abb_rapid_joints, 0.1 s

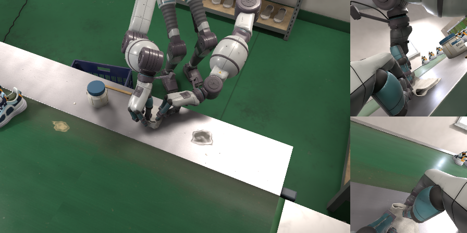R joints 74 29 2 87 3 -96 51, 870 -556 842, 19 10 -98, 50 -87 1, 0, tips 21 46 154, 26 64 155, 9 56 79. L joints 113 -15 -101 35 11 29 73, 859 -490 819, 13 -70 -70, -13 69 -72, 0, tips 30 -55 100, 26 -60 154, 8 -54 93. Torso joints 301. Camera 1678 -797 1997, -55 25 -80, 37 93 4
T_ROB_R: MoveAbsJ [74.4,29.4,2.0,87.3,2.6,-95.6,51.1], vmax, fine, tool0;
T_ROB_R: g_MoveTo 0.0;
T_ROB_R: Set_thumb [21.4,45.8,154.4];
T_ROB_R: Set_index [26.4,64.4,155.2];
T_ROB_R: Set_middle [8.7,55.8,78.8];
T_ROB_L: MoveAbsJ [112.6,-14.6,-101.2,34.8,10.9,28.8,73.2], vmax, fine, tool0;
T_ROB_L: g_MoveTo 0.0;
T_ROB_L: Set_thumb [30.0,-54.6,99.8];
T_ROB_L: Set_index [25.8,-59.7,153.6];
T_ROB_L: Set_middle [8.4,-54.0,93.3];
Set_torso [301.5];

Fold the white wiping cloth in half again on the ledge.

T_ROB_R: MoveAbsJ [74.4,29.5,2.0,87.6,2.8,-95.9,50.8], vmax, fine, tool0;
T_ROB_R: Set_thumb [22.9,62.0,149.5];
T_ROB_R: Set_index [28.1,48.8,149.5];
T_ROB_R: Set_middle [8.7,55.8,79.0];
T_ROB_L: MoveAbsJ [112.5,-14.7,-101.2,34.7,10.8,28.8,73.2], vmax, fine, tool0;
T_ROB_L: Set_thumb [30.2,-54.9,100.4];
T_ROB_L: Set_index [25.9,-58.2,153.4];
T_ROB_L: Set_middle [9.2,-54.8,93.1];
